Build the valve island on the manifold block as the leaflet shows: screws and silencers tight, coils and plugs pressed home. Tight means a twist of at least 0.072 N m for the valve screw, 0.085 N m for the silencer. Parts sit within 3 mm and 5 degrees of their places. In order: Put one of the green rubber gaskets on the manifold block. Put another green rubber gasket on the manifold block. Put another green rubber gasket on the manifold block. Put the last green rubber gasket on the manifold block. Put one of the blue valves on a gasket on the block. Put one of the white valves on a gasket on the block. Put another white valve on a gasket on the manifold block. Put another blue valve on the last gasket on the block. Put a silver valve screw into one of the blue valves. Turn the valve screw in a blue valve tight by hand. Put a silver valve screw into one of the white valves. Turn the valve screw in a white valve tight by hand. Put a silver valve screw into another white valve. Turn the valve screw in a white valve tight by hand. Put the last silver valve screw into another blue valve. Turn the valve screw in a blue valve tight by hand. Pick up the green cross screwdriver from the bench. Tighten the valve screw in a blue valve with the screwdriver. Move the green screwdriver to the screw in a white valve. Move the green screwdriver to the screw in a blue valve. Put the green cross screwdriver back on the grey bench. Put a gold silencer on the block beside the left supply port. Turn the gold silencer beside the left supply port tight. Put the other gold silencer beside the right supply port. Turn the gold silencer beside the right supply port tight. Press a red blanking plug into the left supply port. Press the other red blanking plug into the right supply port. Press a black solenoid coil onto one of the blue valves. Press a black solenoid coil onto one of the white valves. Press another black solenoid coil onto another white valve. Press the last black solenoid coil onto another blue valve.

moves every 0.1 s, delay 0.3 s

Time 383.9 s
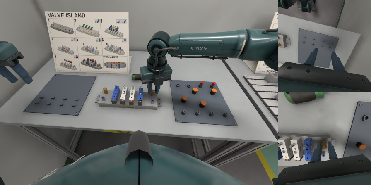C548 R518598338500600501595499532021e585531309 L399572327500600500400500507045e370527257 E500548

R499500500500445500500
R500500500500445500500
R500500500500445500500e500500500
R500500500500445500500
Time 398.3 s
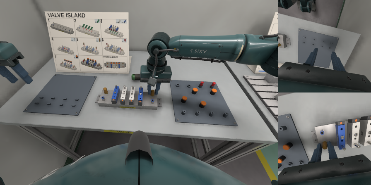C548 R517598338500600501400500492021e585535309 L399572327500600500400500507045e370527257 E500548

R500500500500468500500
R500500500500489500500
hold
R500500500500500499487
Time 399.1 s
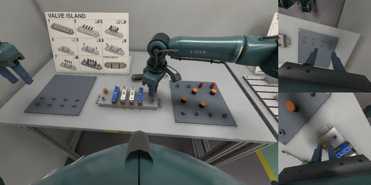C548 R517599338500600501445501417015e585535309 L399573327500600500400500507045e370527257 E500548

R500501500500523500500
R500501500500543500500
R500501500500553500500
R500501501500555500500e499496500
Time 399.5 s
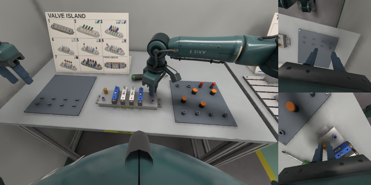C548 R518599338500600501443501418014e585535309 L399573327500600501400500507045e370527257 E500548

R500501501500555500500
R500501501500554500500
R501500501500555500500
R501500501500555500500
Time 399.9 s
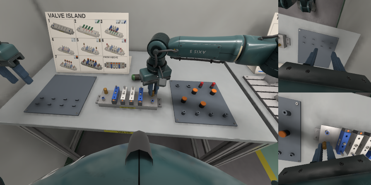C548 R517598338500600501403500477014e585534309 L399573327500600501400500507045e370527257 E500548

R501500501500555500500
R501500501500555500500
R501500501500555500500
R501500500500555500500
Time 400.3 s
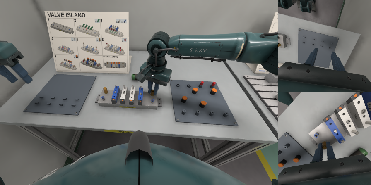C548 R517598338500600501417500555014e585533309 L399572327500600501400500507045e370527257 E500548

R501500500500555500500e499495500
R501500500500554500500
R501500500500554500500
R501500500500555500500
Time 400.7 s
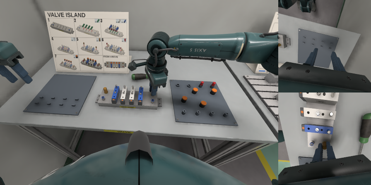C548 R517598338500600501485499599014e585533309 L399572327500600500400500507045e370527257 E500548

R501500500500555500500
R501500500500555500500
R501500499500555500500
R501500499500554500500
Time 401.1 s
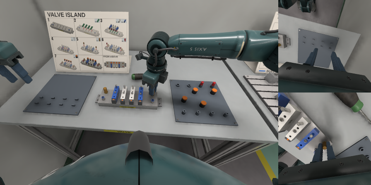C548 R517598338500600501563499578014e584532309 L399572327500600500400500507045e370527257 E500548

R501500499499554500500
R501500499499555500500e499495500
R501500499500555500500
R500500499500555500500
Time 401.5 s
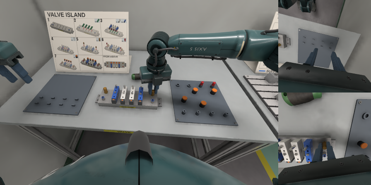C548 R517598338501600501600499507014e584531309 L399572327500600500400500507045e370527257 E500548

R500500499499554500500
R500500499500554500500
R500500500500555500500
R500500500499551500500
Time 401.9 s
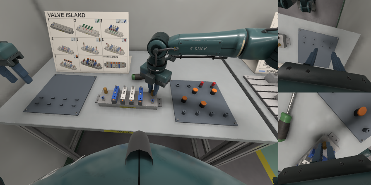C548 R517598338500600501572500431014e584530309 L399572327500600500400500507045e370527257 E500548

R500500500500531500500
R500500500500511500500
hold
hold
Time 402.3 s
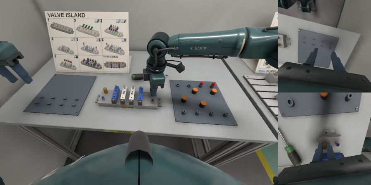C548 R517598338501600501500501400014e584529309 L399572327500600500400500507045e370527257 E500548

R500500500500478500512
R500500500500456500500
R500500500500449500500e500500500
R500500500500449500500
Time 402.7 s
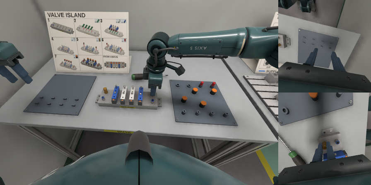C548 R517598338501600501490501400014e584529309 L399572327500600500400500507045e370527257 E500548

R500500500500449500500
R500500500500448500500
R500500500500448500500
R500500500500448500500
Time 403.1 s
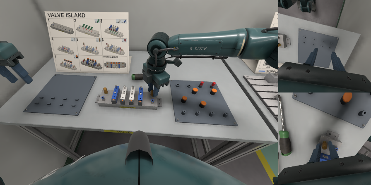C548 R517598338501600501557500418026e584530309 L399572327500600501400500507045e370527257 E500548

R500500500500449500500
R500500500500449500500e500500500
R500500500500448500500
R500500500500448500500
